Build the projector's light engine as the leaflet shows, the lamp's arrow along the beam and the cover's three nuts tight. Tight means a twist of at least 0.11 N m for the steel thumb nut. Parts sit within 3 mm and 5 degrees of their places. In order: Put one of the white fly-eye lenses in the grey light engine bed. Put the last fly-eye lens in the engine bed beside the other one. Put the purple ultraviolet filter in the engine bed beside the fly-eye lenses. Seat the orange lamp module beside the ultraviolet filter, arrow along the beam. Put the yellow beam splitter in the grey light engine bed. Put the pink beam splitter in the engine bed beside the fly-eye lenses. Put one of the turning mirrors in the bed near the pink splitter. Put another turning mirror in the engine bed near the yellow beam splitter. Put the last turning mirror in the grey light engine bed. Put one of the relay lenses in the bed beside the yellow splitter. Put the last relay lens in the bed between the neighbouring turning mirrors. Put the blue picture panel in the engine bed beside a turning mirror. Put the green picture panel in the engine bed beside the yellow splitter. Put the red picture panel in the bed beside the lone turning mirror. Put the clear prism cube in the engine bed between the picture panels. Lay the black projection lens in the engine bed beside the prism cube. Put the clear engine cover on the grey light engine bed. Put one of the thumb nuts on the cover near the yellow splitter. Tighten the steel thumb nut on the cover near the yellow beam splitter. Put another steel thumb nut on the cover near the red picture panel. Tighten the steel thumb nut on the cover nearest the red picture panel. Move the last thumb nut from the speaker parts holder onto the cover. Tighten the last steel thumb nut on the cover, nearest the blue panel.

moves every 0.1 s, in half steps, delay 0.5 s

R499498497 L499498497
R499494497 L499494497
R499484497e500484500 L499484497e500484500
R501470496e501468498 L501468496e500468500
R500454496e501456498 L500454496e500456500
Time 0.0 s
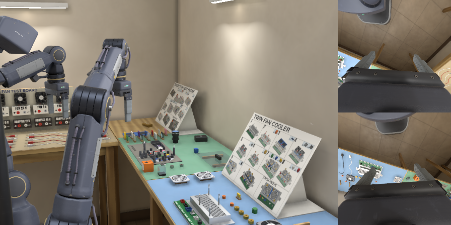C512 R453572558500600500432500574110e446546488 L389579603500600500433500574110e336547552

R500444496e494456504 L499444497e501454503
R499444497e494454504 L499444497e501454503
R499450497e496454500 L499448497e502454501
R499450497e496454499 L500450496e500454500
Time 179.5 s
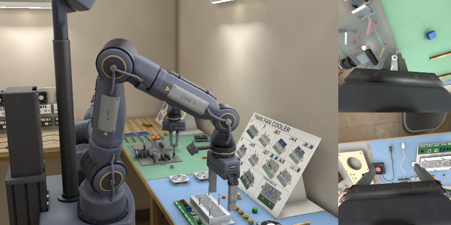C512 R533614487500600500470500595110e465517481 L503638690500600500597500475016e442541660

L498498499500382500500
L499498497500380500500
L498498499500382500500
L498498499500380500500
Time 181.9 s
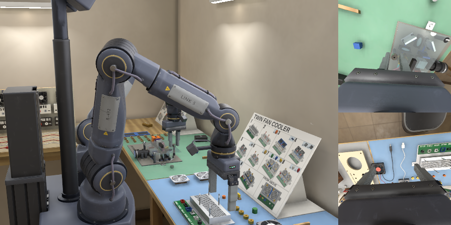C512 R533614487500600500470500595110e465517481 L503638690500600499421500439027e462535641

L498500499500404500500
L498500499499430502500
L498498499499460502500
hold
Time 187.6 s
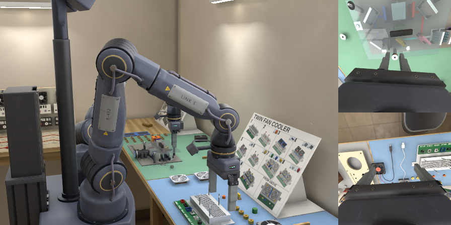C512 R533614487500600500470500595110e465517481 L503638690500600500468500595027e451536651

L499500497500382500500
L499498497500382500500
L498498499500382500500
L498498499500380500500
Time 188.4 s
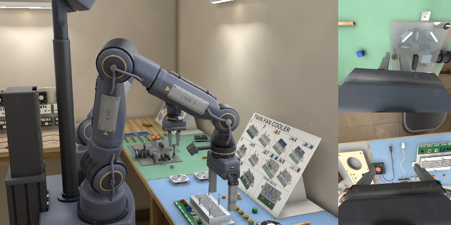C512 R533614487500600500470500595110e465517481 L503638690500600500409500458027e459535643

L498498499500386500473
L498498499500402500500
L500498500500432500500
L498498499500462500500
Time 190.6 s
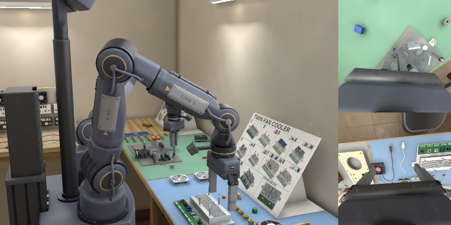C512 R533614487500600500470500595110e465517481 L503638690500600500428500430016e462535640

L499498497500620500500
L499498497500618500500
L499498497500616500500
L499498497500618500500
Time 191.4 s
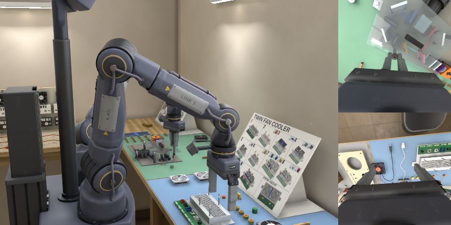C512 R533614487500600500470500595110e465517481 L503638690500600500440500580016e453536649

L498498499500618500500
L498498499500618500500
L498498499500620500500
L498498499498618499500
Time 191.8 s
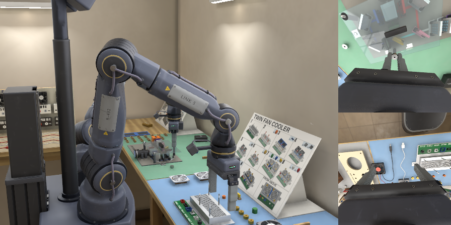C512 R533614487500600500470500595110e465517481 L504638690500600500519500598016e449537653

L498498499498618499500
L498498499500620500500
L498498499501616498515
L498498499501594498511
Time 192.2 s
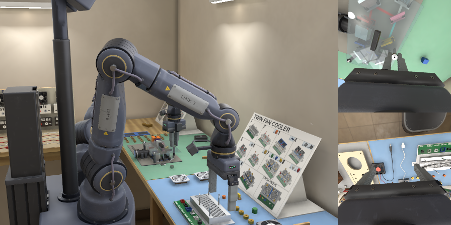C512 R533614487500600500470500595110e465517481 L503638690500600500586500551016e445539657

L498498499500568500500
L499498497500516500500
L501498498500466500500
L501498498500420500500
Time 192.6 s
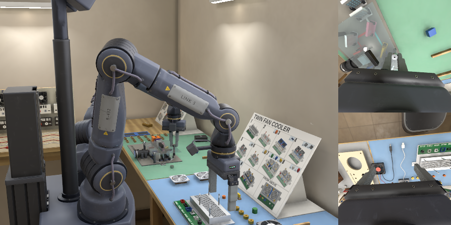C512 R533614487500600500470500595110e465517481 L503638690500600500592500461016e441542661

L498498499500392500500
L498498499500384500506
L498498499500382500500
L498498499500382500500
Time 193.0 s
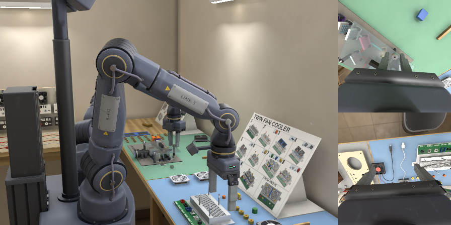C512 R533614487500600500470500595110e465517481 L503638690500600500581500441031e440542662

L498498499500382500500
L499498497500382500500
L499498497500380500500
L498498499500380500500
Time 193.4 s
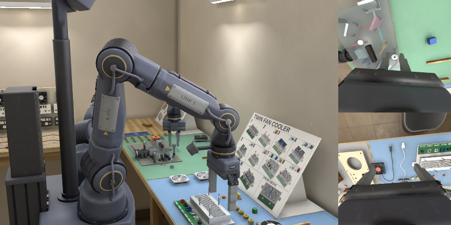C512 R533614487500600500470500595110e465517481 L503638690500600499599500511027e443540659

L498498499499382502500
L498498499499384502500e516498487
L498498499500382500500
L498498499500382500500
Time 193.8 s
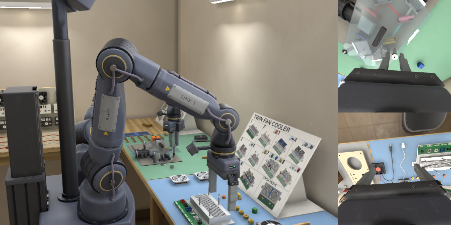C512 R533614487500600500470500595110e465517481 L503638690500600500548500588027e447538655

L499498497500382500500
L500500500500380500500
L498500499500380500500
L498498499500382500500
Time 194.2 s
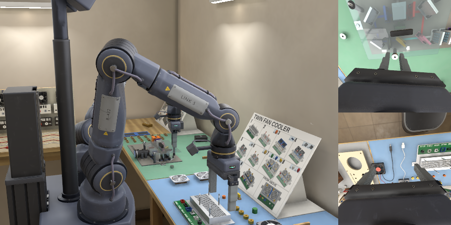C512 R533614487500600500470500595110e465517481 L503638690500600500468500595027e450537651

L498498499499380502500
L498498499500382500500
L498498499500378500500
L499498497500380500500
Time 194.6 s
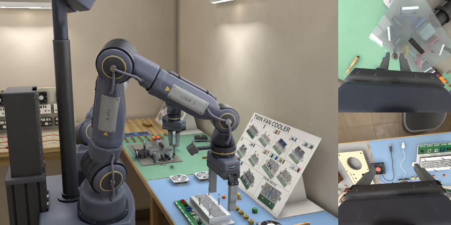C512 R533614487500600500470500595110e465517481 L503638690500600500413500549027e453536648

L498500499500380500500
L498500499500380500500
L498498499500386500473
L498498499500406500500
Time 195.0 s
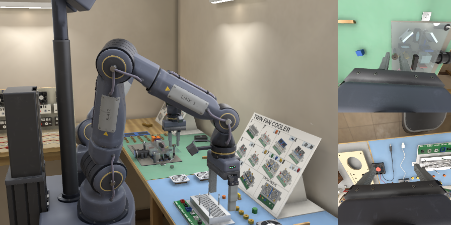C512 R533614487500600500470500595110e465517481 L503638690500600500406500467027e458535644

L498498499500432500500
L498500499500462500500
hold
hold
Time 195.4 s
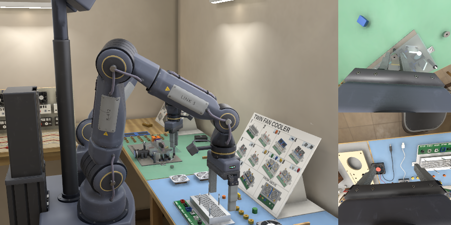C512 R533614487500600500470500595110e465517481 L503638690500600499463500407027e463536639

hold
hold
hold
L499498497500524500500
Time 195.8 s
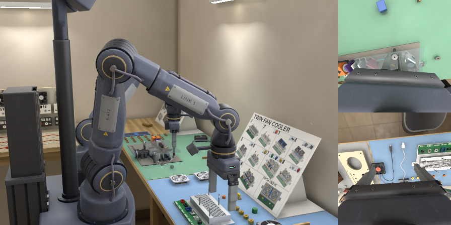C512 R533614487500600500470500595110e465517481 L503638690500600500505500400017e467536636

L499498497500550500500
L499498497500582500500
L499498497500606500500
L499498497500618500500
L499498497500622500500
L499498497498620499500
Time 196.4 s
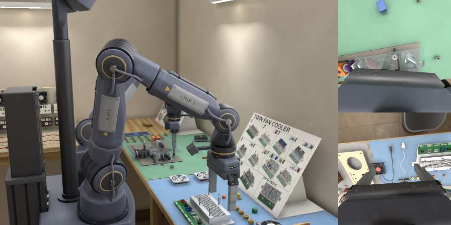C512 R533614487500600500470500595110e465517481 L503638690500600500500500400016e466536636

L499498497498618499500
L499498497498620499500
L499498497500620500500
L499498497500620500500
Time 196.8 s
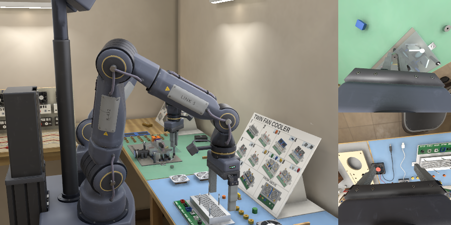C512 R533614487500600500470500595110e465517481 L503638690500600500437500423016e462535640

L499498497498618499500
L499498497498618499500
L499498497500618500500
L499498497500618500500
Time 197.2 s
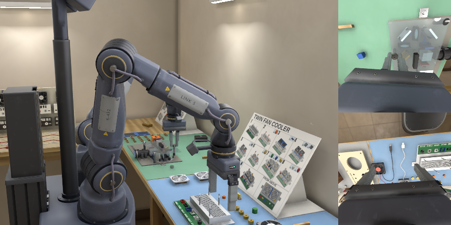C512 R533614487500600500470500595110e465517481 L503638690500600500400500496016e457535645

L499498497500618500500
L499498497498618499500
L499498497498620499500
L499498497500620500500
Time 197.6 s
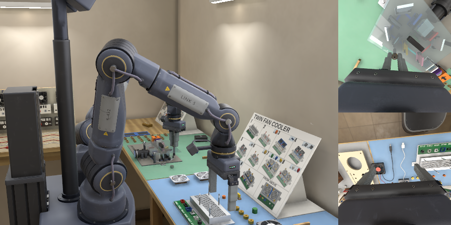C512 R533614487500600500470500595110e465517481 L503638690500600500431500572016e453536649

L499498497501620498500
L499498497498620499500
L498498499498620499500
L498498499500620500500
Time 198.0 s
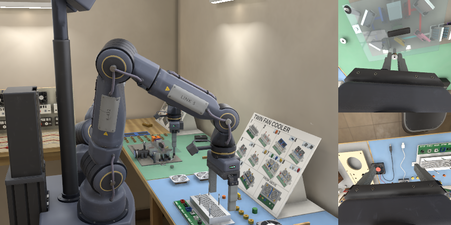C512 R533614487500600500470500595110e465517481 L503638690500600500507500600016e449537653

L498498499501620498500
L498498499501618498500
L498498499500614500514
L499498497500598500511
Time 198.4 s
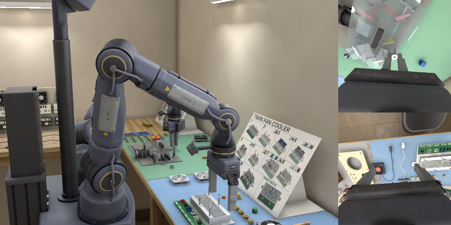C512 R533614487500600500470500595110e465517481 L503638690500600500586501552016e444540658

L499498497498572499500
L498498499500484500500
hold
hold
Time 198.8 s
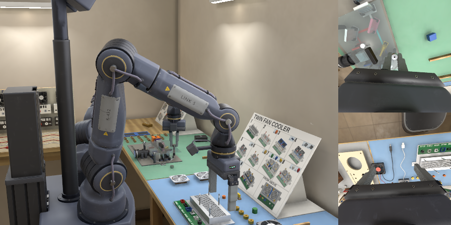C512 R533614487500600500470500595110e465517481 L503638690500600500598500481016e442541660

hold
hold
L498498499501500498473
L499498497501502498500
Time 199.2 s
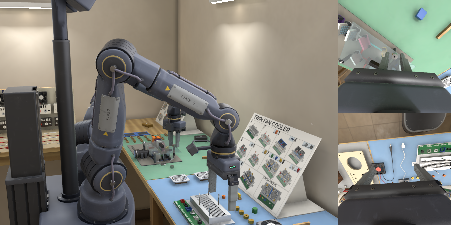C512 R533614487500600500470500595110e465517481 L503638690500600500582500443030e440542662

L498498499500516500500
L498498499500530500500
L498498499500534500500
L498498499500532500500
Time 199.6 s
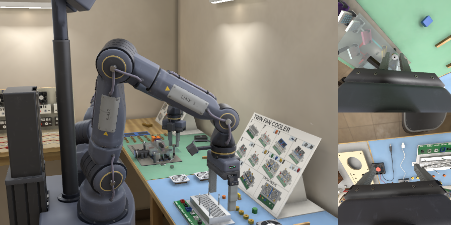C512 R533614487500600500470500595110e465517481 L503638690500600500588500453017e441542661

L498498499500528500500
L498498499500522500500
L498498499500514500500
hold
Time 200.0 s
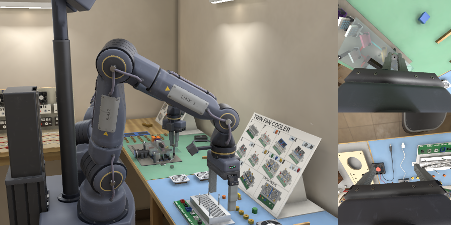C512 R533614487500600500470500595110e465517481 L503638690500600500581500442016e440542662

hold
L498498499500502500514
L498498499500502500511
hold
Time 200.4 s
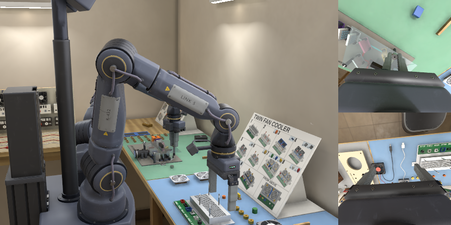C512 R533614487500600500470500595110e465517481 L503638690500600500570500429016e440543662

hold
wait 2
L499496497
L500482496500498500500
L499468485500492500500
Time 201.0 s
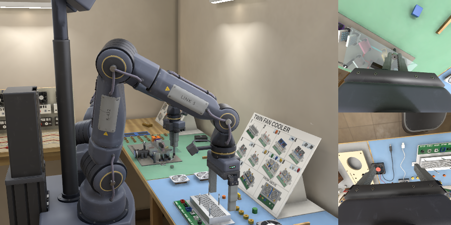C512 R533614487500600500470500595110e465517481 L503638690500600500570500428023e440543662

L497468452500468500500
L495478417500444500505
L493490397500432500500
L493496391500426500500
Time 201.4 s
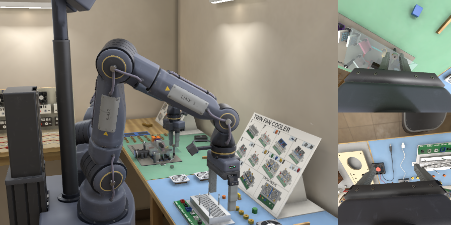C512 R533614487500600500470500595110e465517481 L503638690500600500569500428027e440543662

L492498395500426500500
L491500397500428500500
L494504402500432500500
L494512412498440499500
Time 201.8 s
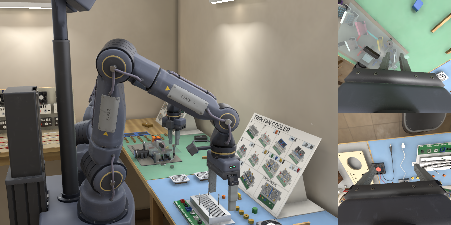C512 R533614487500600500470500595110e465517481 L503632679500600500586500449027e438537657

L496534447498462499500
L496554477500482500500
L498560495
L499546497
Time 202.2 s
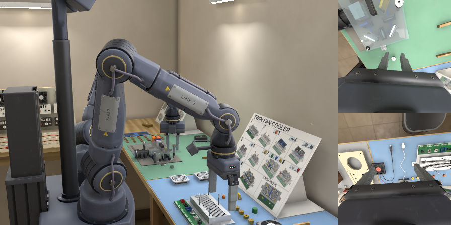C512 R533614487500600500470500595110e465517481 L501633657500600501600500499032e437529648

L498526499
hold
hold
hold
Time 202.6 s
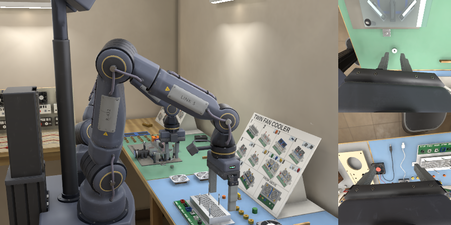C512 R533614487500600500470500595110e465517481 L500642647500600501598500522032e443530647

L499506502
L499516504498500499500
L497522503
L497520501
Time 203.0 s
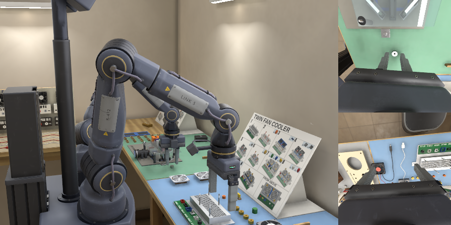C512 R533614487500600500470500595110e465517481 L500646647500600500598500522032e445531647

L499512497
L501504498500500500468
L498500499
hold
hold
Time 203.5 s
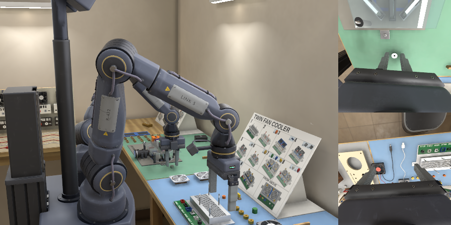C512 R533614487500600500470500595110e465517481 L500648648500600500598500522032e446533649

hold
hold
L500496500
L498482499
